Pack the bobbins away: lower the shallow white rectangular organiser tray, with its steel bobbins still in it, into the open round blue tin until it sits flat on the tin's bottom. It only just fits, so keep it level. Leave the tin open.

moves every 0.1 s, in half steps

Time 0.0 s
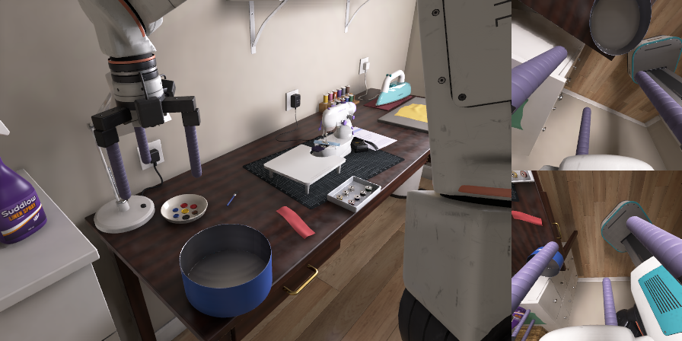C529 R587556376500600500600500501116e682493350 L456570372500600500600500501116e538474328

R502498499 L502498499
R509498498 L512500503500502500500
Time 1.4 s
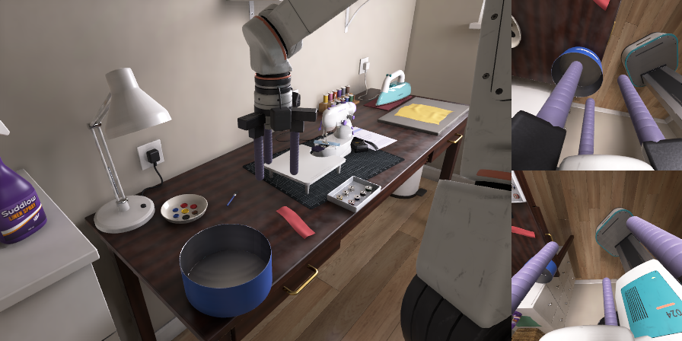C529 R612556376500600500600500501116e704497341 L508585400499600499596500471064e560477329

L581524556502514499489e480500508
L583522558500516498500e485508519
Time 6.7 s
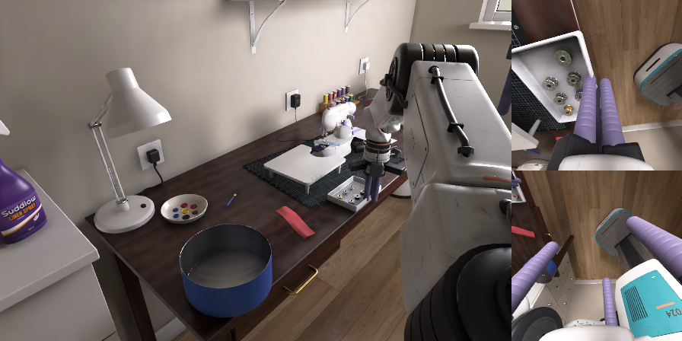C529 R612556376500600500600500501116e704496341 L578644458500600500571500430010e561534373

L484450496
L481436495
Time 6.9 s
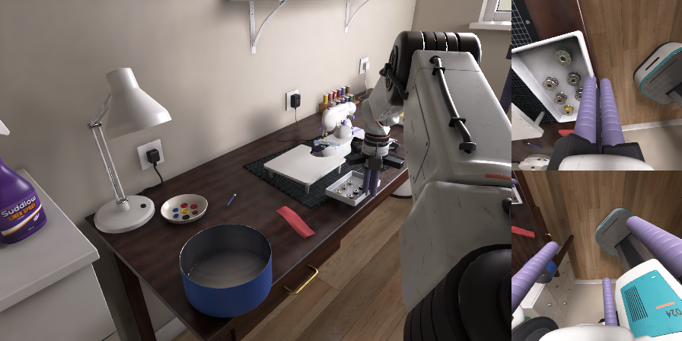C529 R612556376500600500600500501116e704496341 L576638458500600500571500430010e560530372

L470422489
L459414480
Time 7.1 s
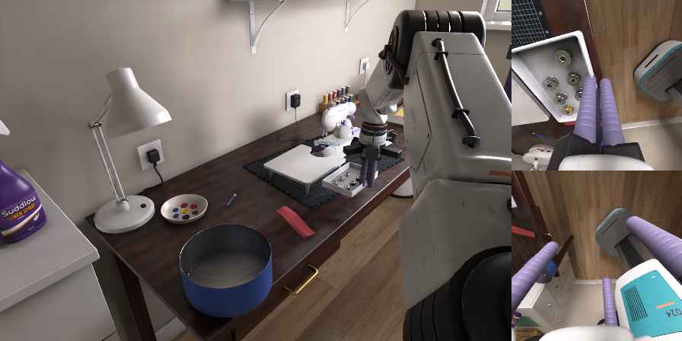C529 R612556376500600500600500501116e704496341 L572629457500600500571500430010e558524370

L448418469
L438430457
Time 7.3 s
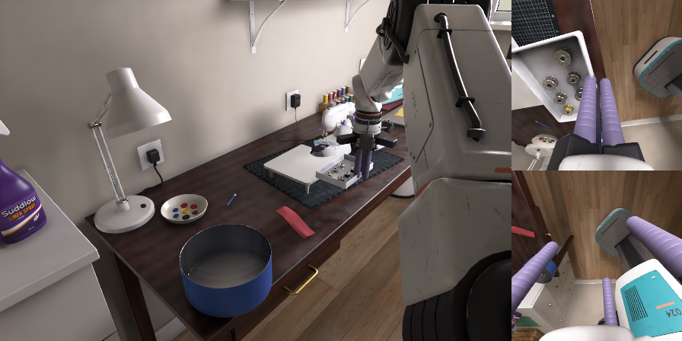C529 R612556376500600500600500501116e704496341 L566621454500600501571500429010e555514366

L433446445
L427462436
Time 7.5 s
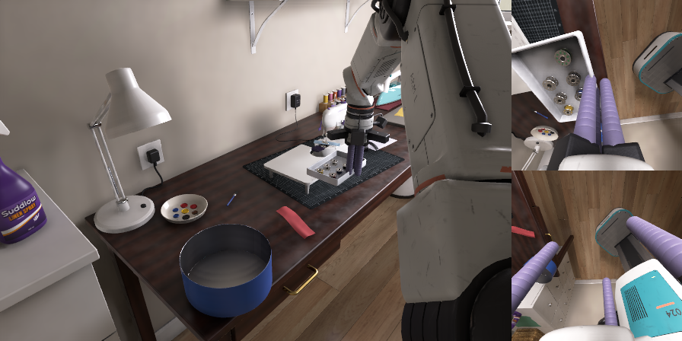C529 R612556376500600500600500501116e704496341 L558616447500600501571500430009e551505362

L424478429
L425490427e471452465
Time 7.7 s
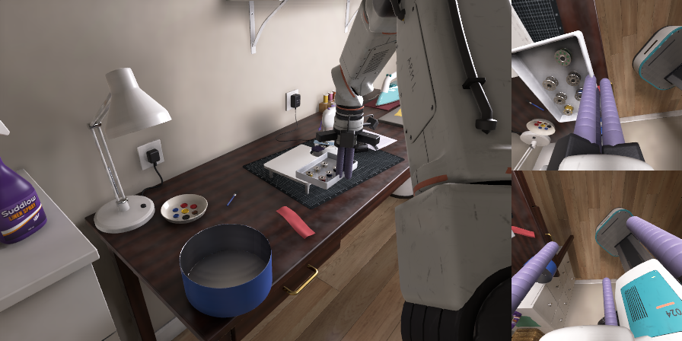C529 R612556376500600500600500501116e704496341 L550614440500600501571500429009e547498357

L425496425
R500498498 L427498425
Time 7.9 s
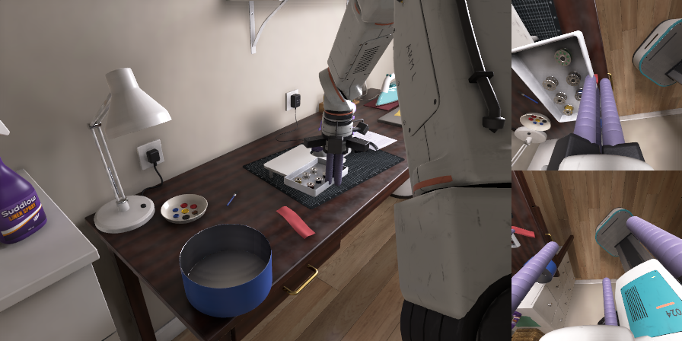C529 R612556376500600500600500501116e704496341 L542614431500600500571500429009e544493352

L427498425
L427496425
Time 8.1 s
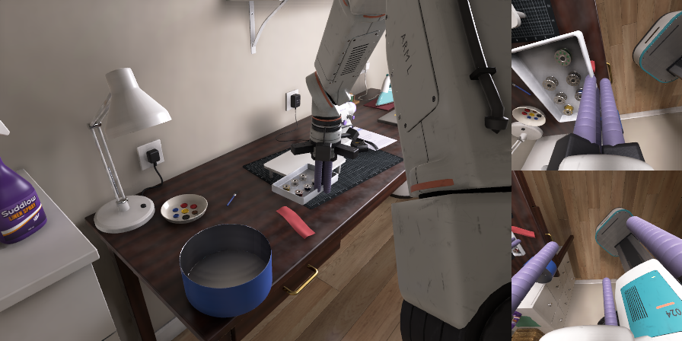C529 R612555376500600500600500501116e704496341 L533614423500600500571500429009e539488348

L427496425
L427498425
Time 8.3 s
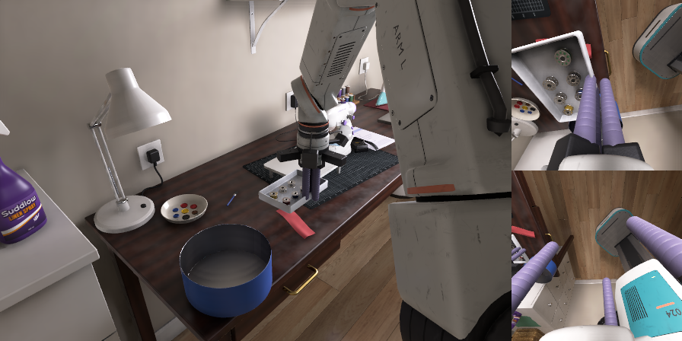C529 R612555376500600500600500501116e704496341 L525614415500600500571500429009e534484343

L427498425
L427498425
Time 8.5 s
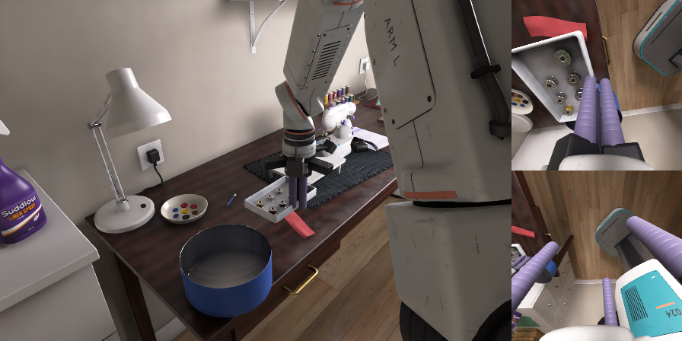C529 R612555376500600500600500501116e704496341 L517614407501600500571500429009e529481339

L427498427
L427498427
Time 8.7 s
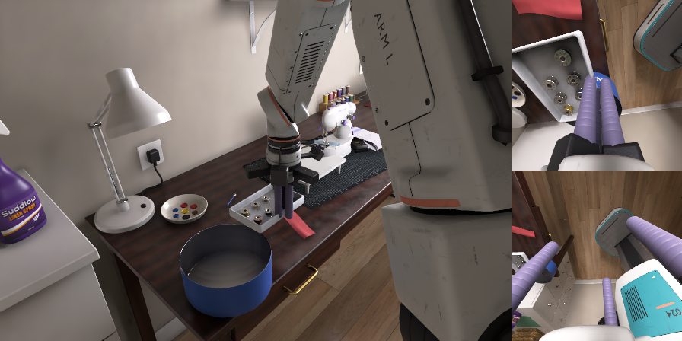C529 R612555376500600500600500501116e704496341 L508614399501600500571500429009e524479334

L429496426
L429498426
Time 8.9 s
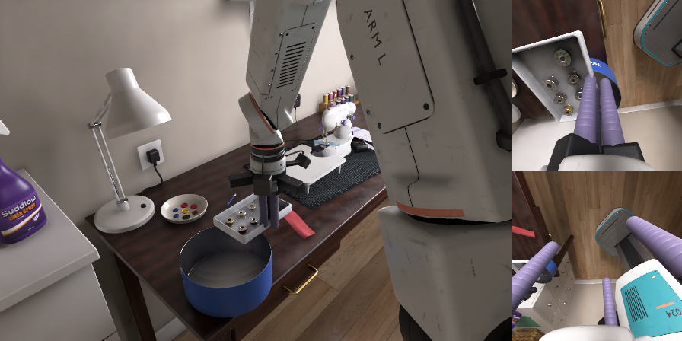C529 R612555376500600500600500501116e704496341 L500614391501600500571500429009e519477329

L432500429
L439506436
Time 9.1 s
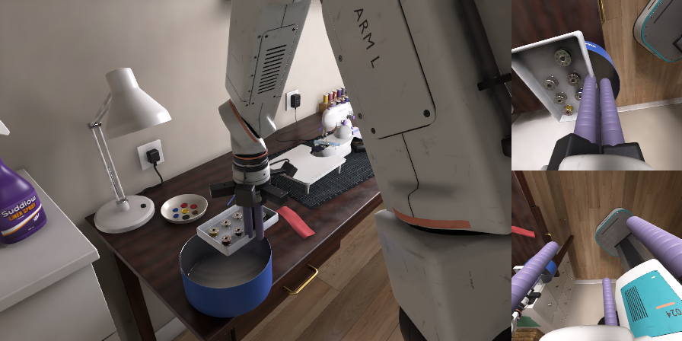C529 R612555376500600500600500501116e704496341 L493614384501600500571500429009e514476324

L456516453
L472524471
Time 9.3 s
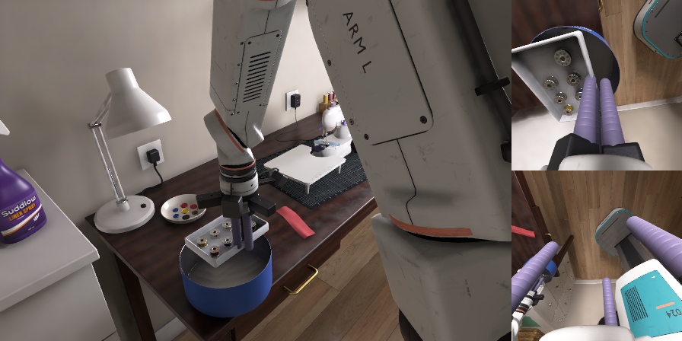C529 R612555375500600500600500501116e704496341 L488617379501600500571500429009e510476321

L485526484
L496522493
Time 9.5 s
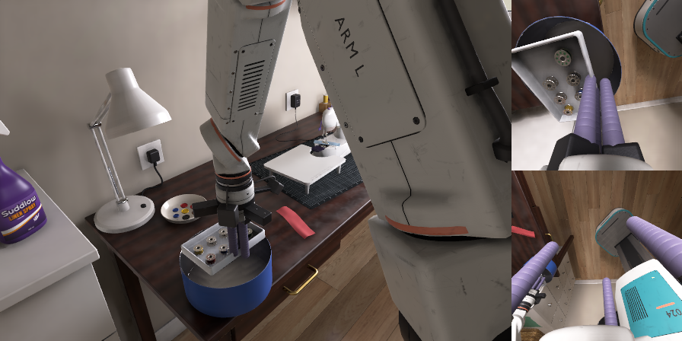C529 R612556376500600500600500501116e704496341 L487620378500600500571500430009e509477323

L501510496
hold
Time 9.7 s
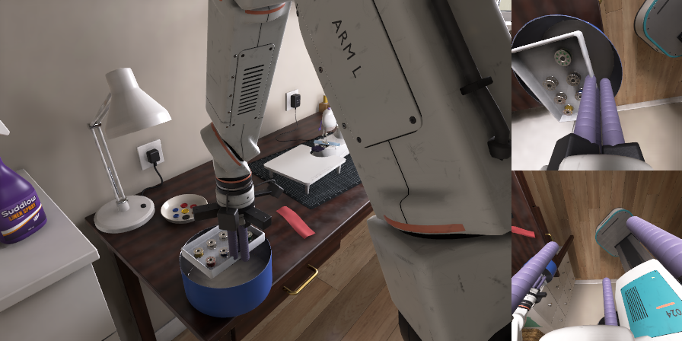C529 R612556376500600500600500501116e704496341 L487621378500600500571500429009e508478324

L500496498
hold
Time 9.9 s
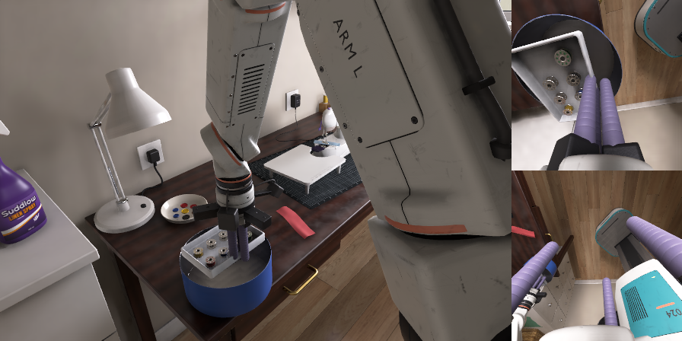C529 R612555376500600500600500501116e704496341 L487621378500600500571500429009e508478324

hold
hold
L504498501
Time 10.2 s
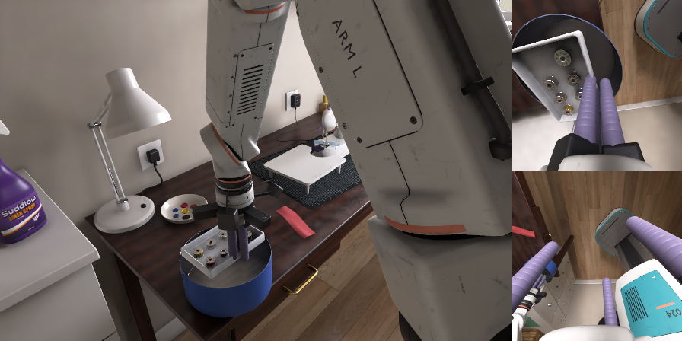C529 R612555376500600500600500501116e704496341 L487621378500600500571500430009e508478324

L506498501
hold
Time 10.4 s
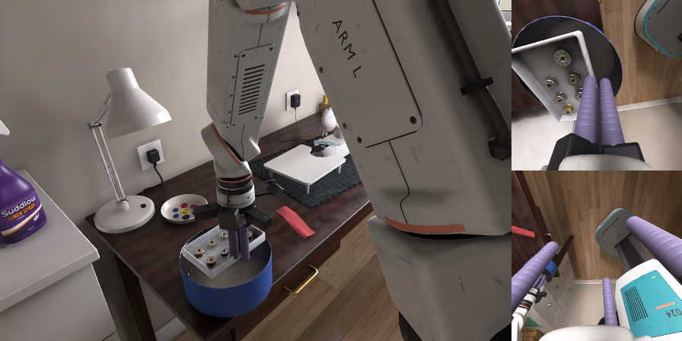C529 R612555376500600500600500501116e704496341 L487621378500600500571500430009e508478324

hold
hold
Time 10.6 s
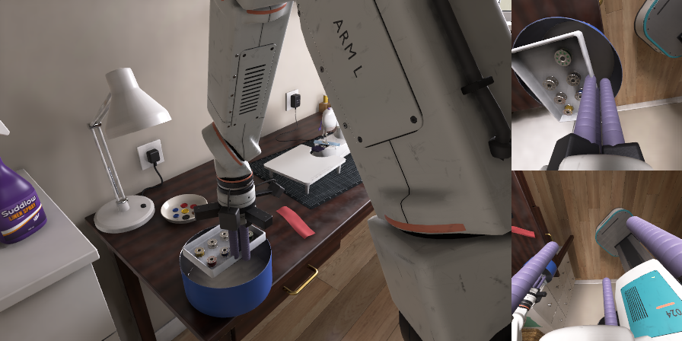C529 R612555376500600500600500501116e704496341 L487621378500600500571500430009e508478324

L501504496501500502500
L501512496
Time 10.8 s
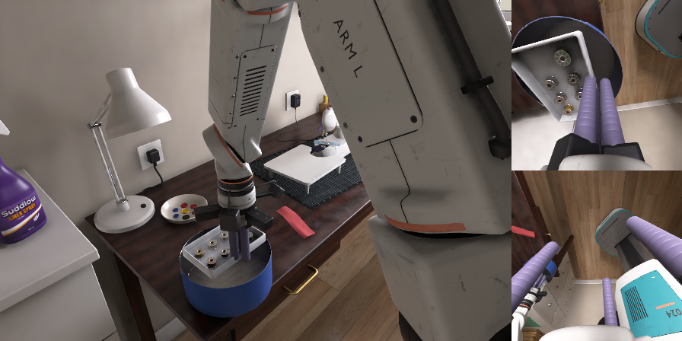C529 R612555376500600500600500501116e704496341 L487622378499600500571501430009e509478325

L500516498501500502500
L500518498
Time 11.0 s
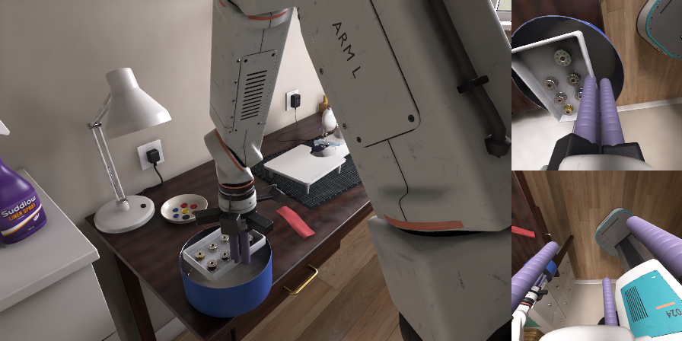C529 R612555376500600500600500501116e704496341 L487624378499600501571501430009e509479326

L500520498
L500524498
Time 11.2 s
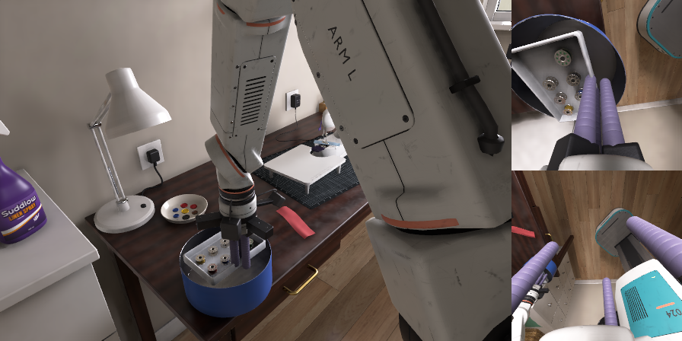C529 R612555376500600500600500501116e704496341 L487627378499600501571501430009e508480328

L500538498
L500550498
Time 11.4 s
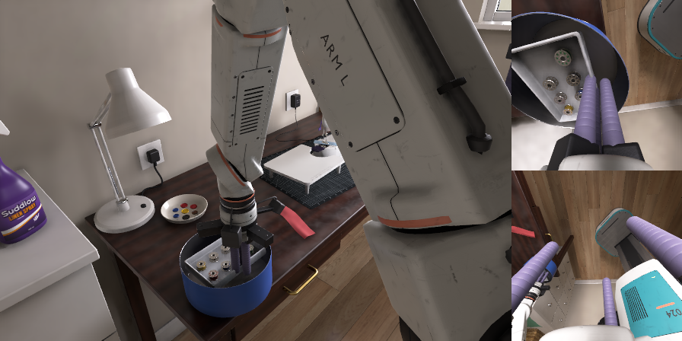C529 R612555376500600500600500501116e704496341 L487632378499600500571501430009e507482331

L500554498
L500550498
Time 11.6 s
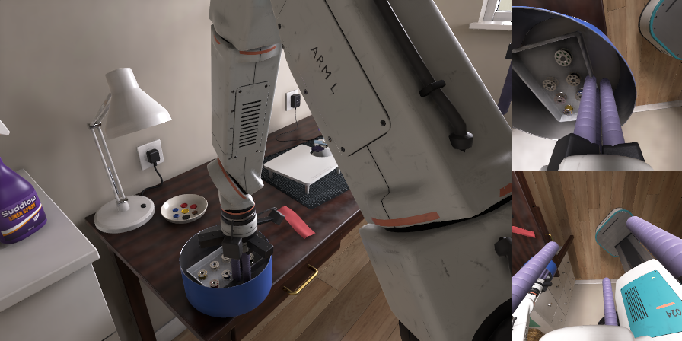C529 R612555376500600500600500501116e704496341 L487639378499600500571501430009e505486335

L502538499
L502524499
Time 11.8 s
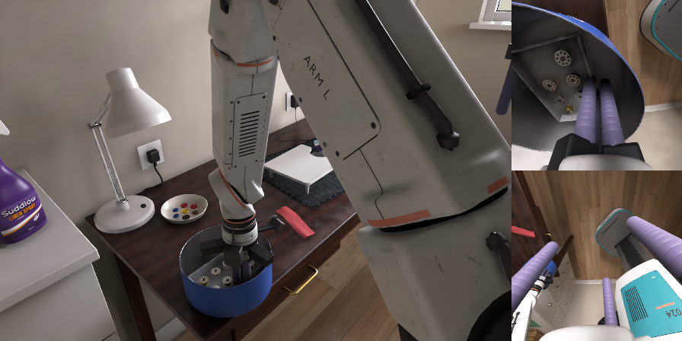C529 R612555376500600500600500501116e704496341 L487643378499600500571501430009e504489339

L501516496
L501514496
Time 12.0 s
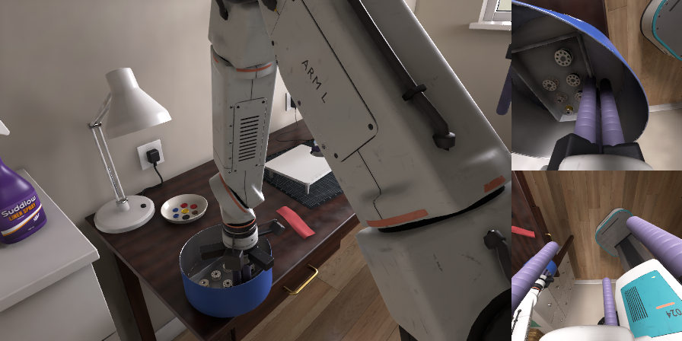C529 R612555376500600500600500501116e704496341 L487645378499600501571501430009e503491340

hold
L502504499
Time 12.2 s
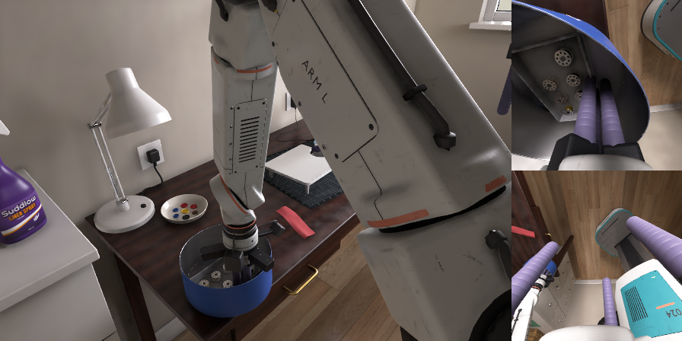C529 R612555375500600500600500501116e704496341 L487645378498600501571502430009e503491341

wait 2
L500502498
L500500498500500500514
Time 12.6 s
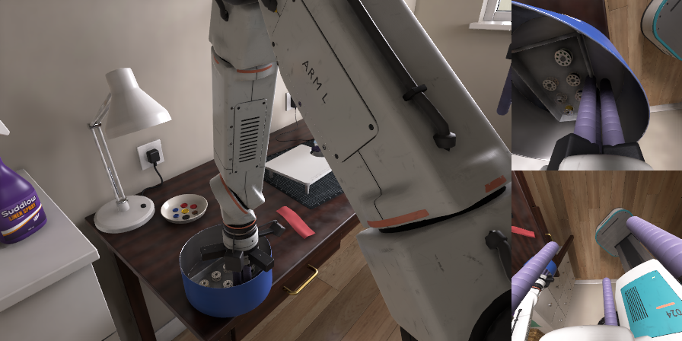C529 R612556376500600500600500501116e704496341 L487645378499600501571502430009e503491341

L500500498500500500509
hold
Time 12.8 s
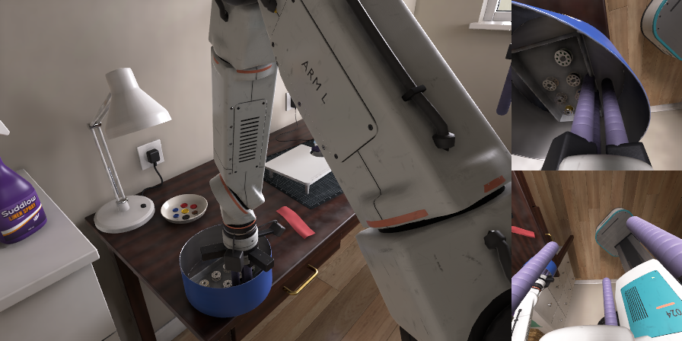C529 R612556376500600500600500501116e704496341 L487645378499600501571502429023e503491341

hold
hold
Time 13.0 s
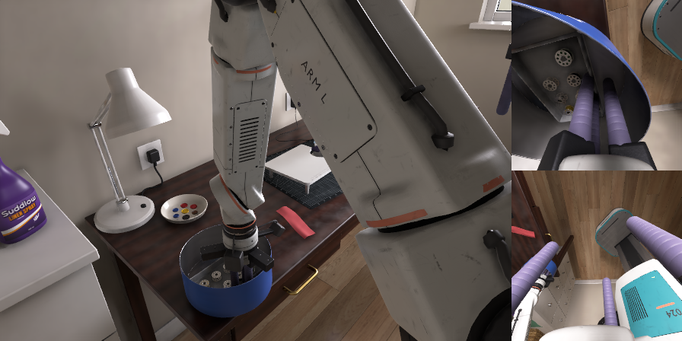C529 R612555376500600500600500501116e704496341 L487645378499600501571502429019e503491341

hold
L502496499
L502480499
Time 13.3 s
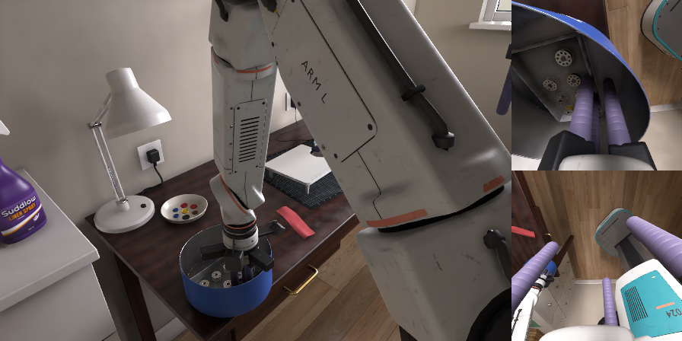C529 R612555376500600500600500501116e704496341 L487645378499600501571501429019e503491341

L500458498e517476481
L500432498
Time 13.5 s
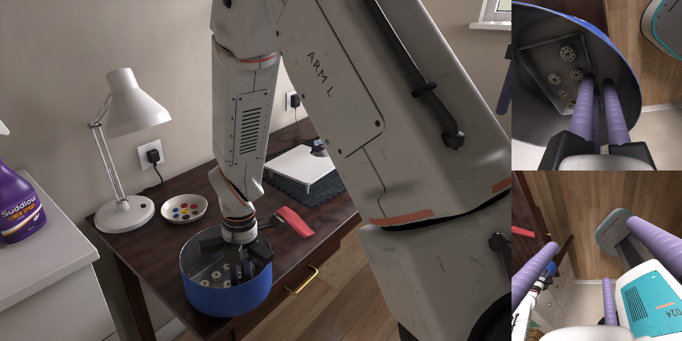C529 R612555376500600500600500501116e704496341 L487639378499600501571501430019e505488338

L502412499500500500530
L502398499
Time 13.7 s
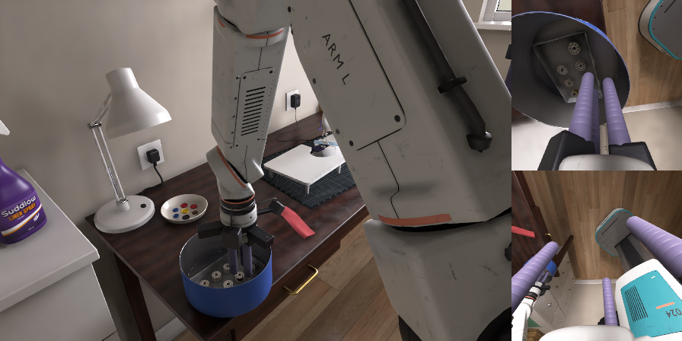C529 R612555376500600500600500501116e704496341 L487629378499600501571502430019e507482332

L500394498500500500540
L502400499498500500540
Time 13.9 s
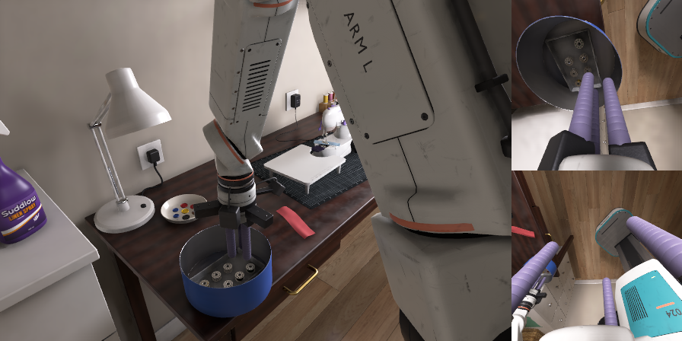C529 R612555376500600500600500501116e704496341 L487617378498600502571502430019e510476323

L502412499498500500540
L500432498498500500540
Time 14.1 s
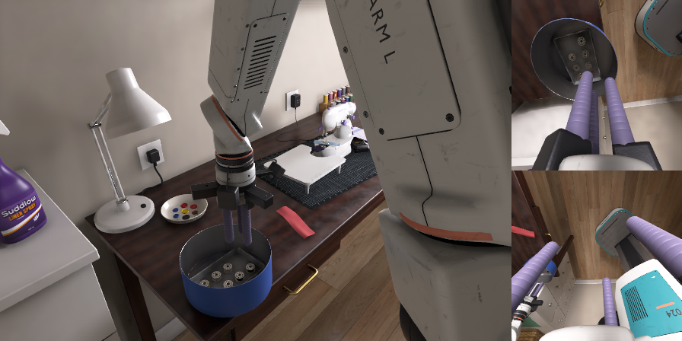C529 R612555376500600500600500501116e704496341 L487608378498600501571502430035e513473316

L500454498498500500540
L500478498500500500540
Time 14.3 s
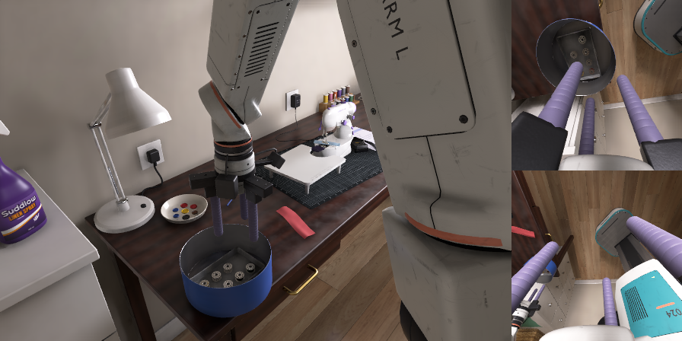C529 R612555376500600500600500501116e704496341 L487604378499600501571502430071e515471313

L500494500500500500540
L500498498500500500533
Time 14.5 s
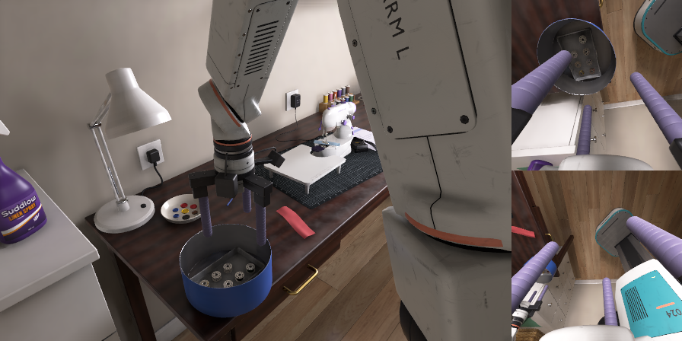C529 R612555376500600500600500501116e704496341 L487604378499600501571502430108e515471313

hold
hold
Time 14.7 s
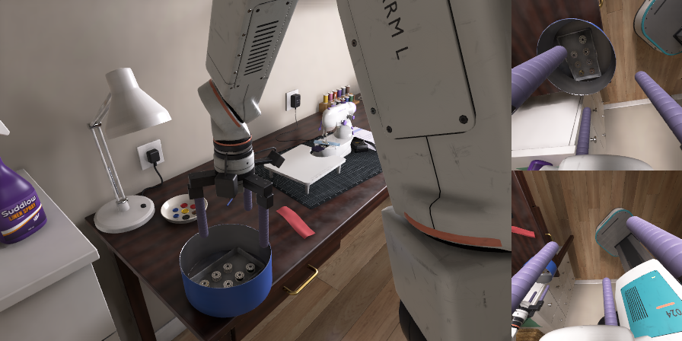C529 R612555376500600500600500501116e704496341 L487604378499600501571502430116e515471312

hold
hold
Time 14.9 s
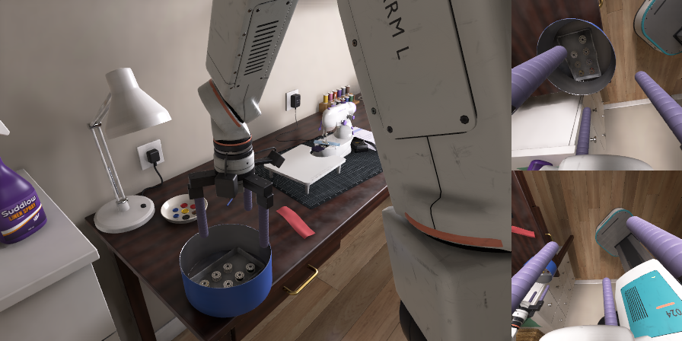C529 R612555376500600500600500501116e704496341 L487604378499600501571502430116e515471312

hold
hold
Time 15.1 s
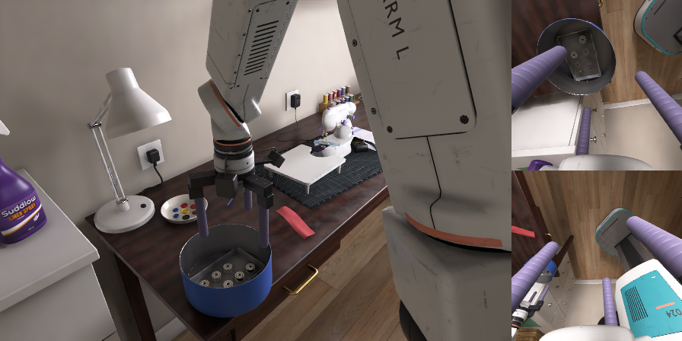C529 R612555376500600500600500501116e704496341 L487604378499600501571502430116e515471312

hold
hold
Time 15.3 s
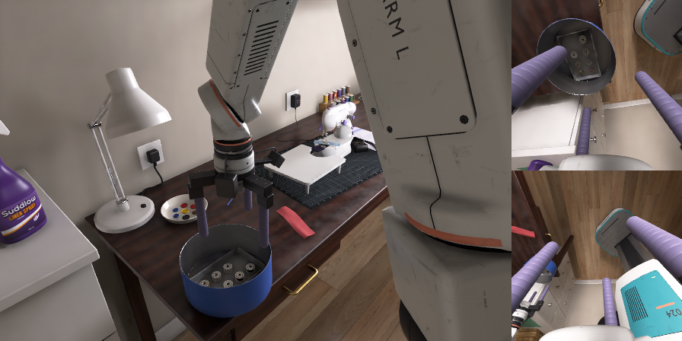C529 R612555376500600500600500501116e704496341 L487604378499600501571502430116e515471312

done
